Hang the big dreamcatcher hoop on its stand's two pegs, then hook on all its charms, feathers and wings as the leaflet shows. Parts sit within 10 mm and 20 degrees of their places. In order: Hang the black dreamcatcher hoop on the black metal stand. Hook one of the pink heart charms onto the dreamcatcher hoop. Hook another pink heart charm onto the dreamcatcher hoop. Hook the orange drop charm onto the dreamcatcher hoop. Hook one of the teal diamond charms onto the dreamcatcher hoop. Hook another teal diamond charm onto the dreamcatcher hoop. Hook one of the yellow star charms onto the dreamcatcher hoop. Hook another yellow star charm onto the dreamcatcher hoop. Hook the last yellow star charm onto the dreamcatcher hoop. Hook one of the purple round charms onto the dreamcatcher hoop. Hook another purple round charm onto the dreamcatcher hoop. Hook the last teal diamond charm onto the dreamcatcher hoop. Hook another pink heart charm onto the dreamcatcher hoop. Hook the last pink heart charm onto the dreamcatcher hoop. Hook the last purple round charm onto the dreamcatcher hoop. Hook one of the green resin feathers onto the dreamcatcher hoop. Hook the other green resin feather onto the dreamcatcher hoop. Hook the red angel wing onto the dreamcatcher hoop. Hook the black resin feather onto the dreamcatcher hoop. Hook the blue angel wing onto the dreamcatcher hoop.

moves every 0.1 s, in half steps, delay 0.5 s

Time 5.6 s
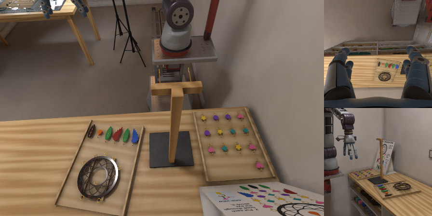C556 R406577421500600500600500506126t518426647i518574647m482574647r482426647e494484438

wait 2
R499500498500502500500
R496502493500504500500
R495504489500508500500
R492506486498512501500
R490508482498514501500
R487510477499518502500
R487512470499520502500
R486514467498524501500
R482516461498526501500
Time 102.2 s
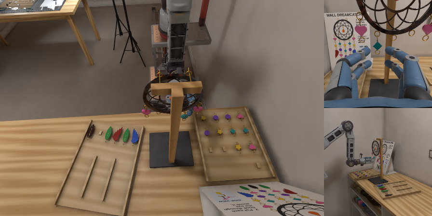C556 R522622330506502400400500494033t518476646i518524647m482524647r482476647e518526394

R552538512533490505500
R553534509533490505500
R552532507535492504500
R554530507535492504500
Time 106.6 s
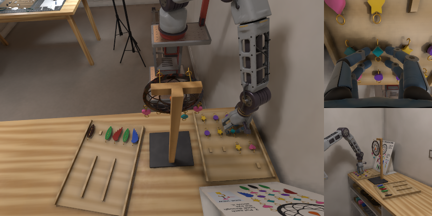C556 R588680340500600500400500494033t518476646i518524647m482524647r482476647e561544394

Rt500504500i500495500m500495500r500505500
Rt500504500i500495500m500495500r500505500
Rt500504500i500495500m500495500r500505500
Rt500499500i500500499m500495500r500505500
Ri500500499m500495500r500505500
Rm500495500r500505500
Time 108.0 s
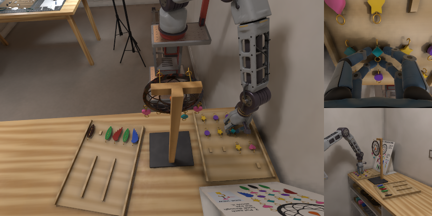C556 R588680340500600500400500494025t518479647i518519646m482508647r482491647e561544394

Ri500492498r500507497
Rt500503499i500495499m500495498r500505498
Rt500501500i500498500m500494498r500506498
Rt500500501i500500501m500495498r500505498
R499500498m500494498
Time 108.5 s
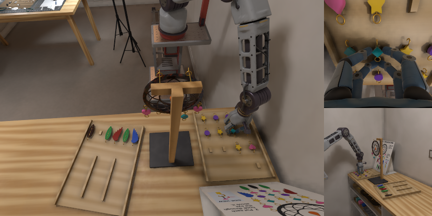C556 R588680340500600500400500494021t518481646i518518646m482505646r482494646e561544394

R499500496i500499500r500506498
R500502494t500501500m500493498
R500502494t500502499i500497499m500492497r500507498
R501502496t500503499i500496499m500491497r500509497
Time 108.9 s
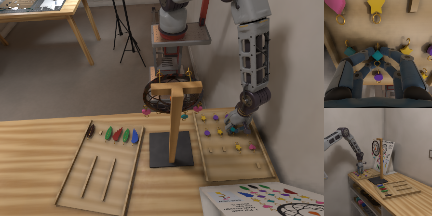C556 R588680340500600500400500494011t518485645i518512645m482506646r482493646e561544394

R501500502m500491496
Rm500490496r500510496
Ri500495499
R500500500t500502500i500495498r500510496
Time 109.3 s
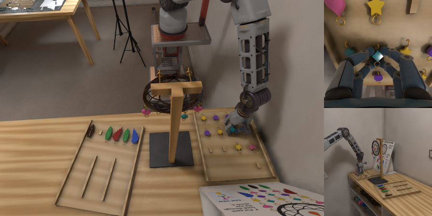C556 R588680339500600500400500494011t518485646i518512645m482505647r482493647e561545394

hold
Rt500501500i500497499m500493498r500507498
Rt500500499i500499500m500498499r500502499
Ri500501501m500501500r500499500
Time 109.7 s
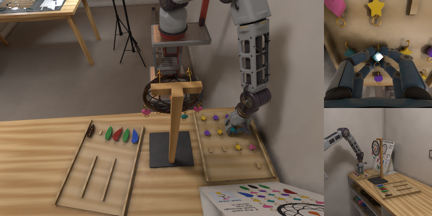C556 R588680339500600500400500494009t518487645i518512645m482505647r482494647e561544394

Rt500499500i500501500
Rt500498500i500501499r500499499
Ri500502499m500501499
Rt500496500i500504500m500504500r500497500
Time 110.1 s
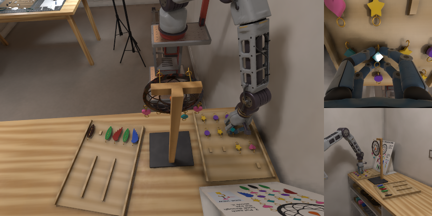C556 R588680339500600500400500494008t518487646i518511645m482505648r482493647e561544394

Rt500492501i500508501m500510500r500491500
Rt500488501i500511501m500516500r500484500
Ri500510501m500516500
Ri500506501
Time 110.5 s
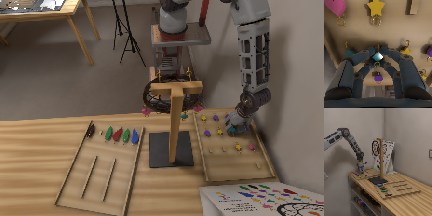C556 R588680339500600500400500494011t518486645i518513645m482506647r482492647e561544394

Rt500499501
Rt500501501
Rt500502501
Rt500502500
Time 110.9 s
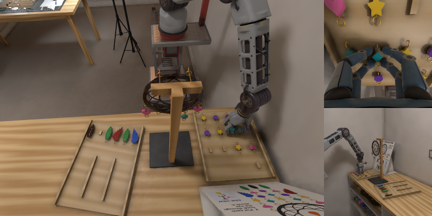C556 R588680339500600500400500494029t518476646i518521646m482517647r482481647e561544394

hold
hold
R501500502
R500500506
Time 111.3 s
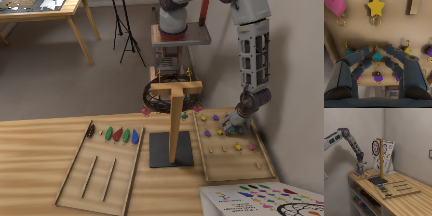C556 R588680339500600500400500494035t518474647i518525647m482525647r482475647e561544394

R501500510
R501498510
R501498510
R501500510
R501502510
R500500506
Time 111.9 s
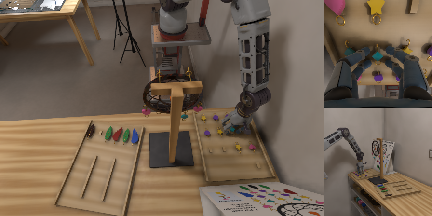C556 R588680340500600500400500494035t518475647i518525647m482525647r482475647e561544394

hold
R501500502
hold
hold
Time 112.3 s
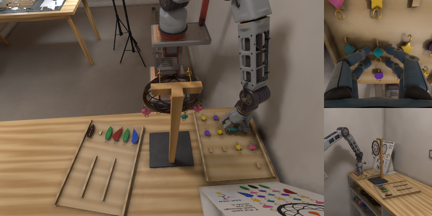C556 R588680342500600500400500494035t518475647i518525647m482525647r482475647e561543395

Rt500503500i500497500m500497500r500502500
Rt500506500i500494500m500494500r500506500
hold
Rt500503499i500496499m500496499r500503499
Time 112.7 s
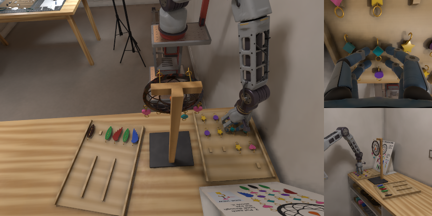C556 R588680343500600500400500494035t518475647i518525647m482525647r482475647e562542395

Rt500506498i500492497m500491497r500508497
Rt500502500i500498500m500498500r500501500
Rt500501500i500499500
Rt500504498i500494498m500497499r500503499
Rr500504499
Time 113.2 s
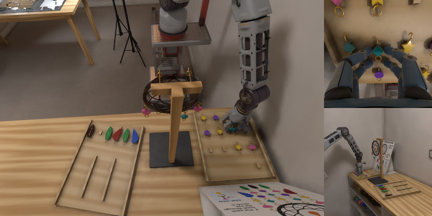C556 R588680343500600500400500494024t518480647i518521647m482520647r482480647e562542395

Rt500504499i500494499m500496499
Rt500504499i500493498m500497499r500503499
Rt500505499i500492498
Ri500493498r500501500
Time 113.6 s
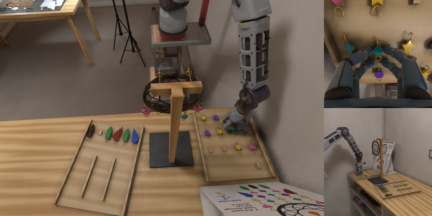C556 R588680343500600500400500494023t518481647i518520647m482517646r482482646e562542395

Rt500503500i500495499m500501501r500498501
R500496500i500496499m500503501
R500490500t500502499i500497499r500497501
R500480500t500502499m500503501
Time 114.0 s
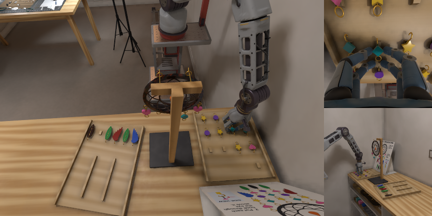C556 R588680343500600500400500494022t518481646i518519646m482512645r482487645e562542395

R498470501
R496448499496498499500i500498500r500498501
R489428499490496495500
R475430501481492491500m500501500
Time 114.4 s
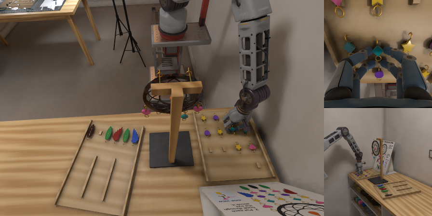C556 R588679343500600500400500494023t518481647i518519647m482514645r482485645e561542395

R459448502474488491500t500501500
R451466504472488490500r500499500
R449472505470488490500m500501500
R445476506469488493500
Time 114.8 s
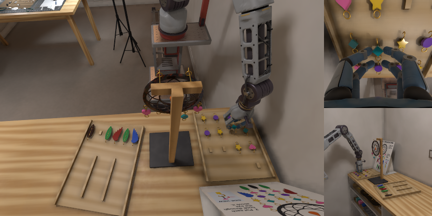C556 R587669343502600496400501492023t518481647i518520647m482516646r482483646e559533399

R443476506469490495500
R443478506470492496500
R443478504468494497500
R439474506466496498500
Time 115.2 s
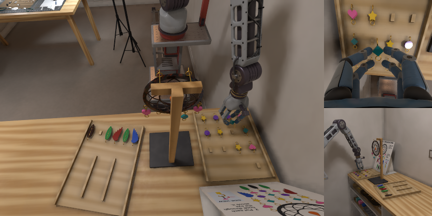C556 R578660343510597477402506484024t518480647i518520647m482517646r482483647e551521405

R438472504466498498500
R440468501466500498500
R441468497468504497500
R438468494468506497500
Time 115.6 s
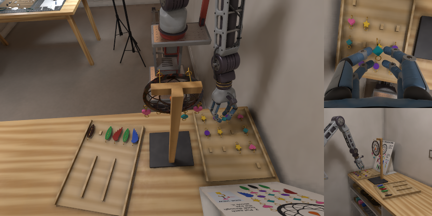C556 R567655343515589457403505476024t518480647i518520647m482517646r482482646e544514409

R434470488465508496500
R428472488465508496500
R424472491467508495500
R424468491467508495500
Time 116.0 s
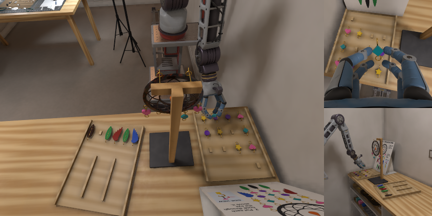C556 R554648343517576437403501475024t518480647i518520647m482517646r482482646e536510410

R428464488465506496500
R433460485465506496500
R436458481465506494500
R437458479465506494500
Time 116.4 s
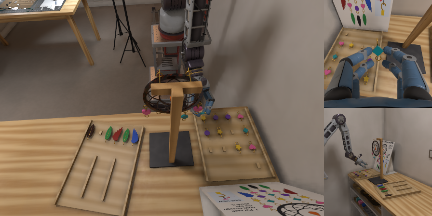C556 R540641340515559420402499481023t518480647i518520647m482517646r482482646e528511407

R434458476465508494500
R431462479465508496500
R425470479465508496500
R426480468470506496500
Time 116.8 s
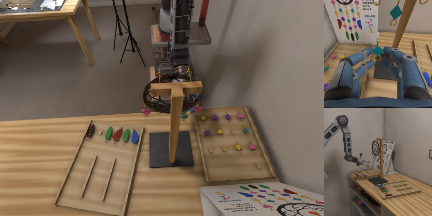C556 R525632337513537408401498485023t518480647i518520647m482517646r482482646e517515403

R432486455476506497500
R452488458485504498500
R472488471489502499500
R489490483
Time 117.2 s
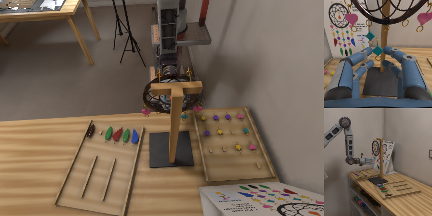C556 R511624333509514401400499491023t518480647i518520647m482517646r482482646e506521399

R497498490
hold
R499502498
hold
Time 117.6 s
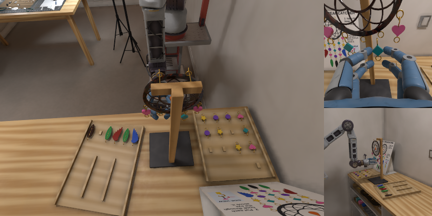C556 R500620325506501400400499494023t518480647i518520647m482517646r482482646e498526397

hold
R500500494
R500498487
R500498487
R501500489
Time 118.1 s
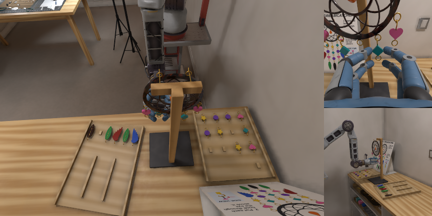C556 R500620323506500400400499494023t518480647i518520647m482517646r482482646e498526396

R500500492
R500500492
R500500492
R500502492
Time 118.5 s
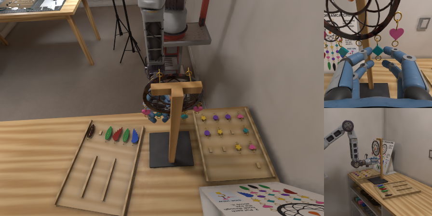C556 R500620322506500400400499494023t518480647i518520647m482517646r482482646e499526396

hold
R499502498
R500504500
R500504500
